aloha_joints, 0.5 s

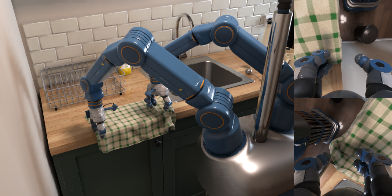R joints -60 62 -19 78 5 60 16, 374 224 978, -5 -3 -100, 87 49 -6, 50, tips 0 -37 116, 15 36 117, -15 36 117. L joints 44 28 4 95 -26 51 -24, 363 513 938, -8 0 -100, -100 0 8, 50, tips 0 37 116, 15 -36 117, -15 -36 117. Torso joints 193. Camera -603 672 1604, 81 -33 -48, -39 -92 -5
[0.769, 0.487, 0.066, 1.650, -0.457, 0.885, -0.426, 0.44, 0.000, 0.037, 0.116, 0.015, -0.036, 0.117, -0.015, -0.036, 0.117, -1.048, 1.088, -0.328, 1.356, 0.095, 1.053, 0.274, 0.44, 0.000, -0.037, 0.116, 0.015, 0.036, 0.117, -0.015, 0.036, 0.117, 0.193]

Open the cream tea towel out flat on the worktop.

[0.768, 0.488, 0.066, 1.652, -0.458, 0.883, -0.425, 0.44, 0.000, 0.037, 0.116, 0.015, -0.035, 0.117, -0.015, -0.036, 0.117, -1.059, 1.026, -0.394, 1.542, 0.077, 0.705, 0.222, 0.44, 0.000, -0.037, 0.116, 0.015, 0.037, 0.117, -0.015, 0.036, 0.117, 0.192]
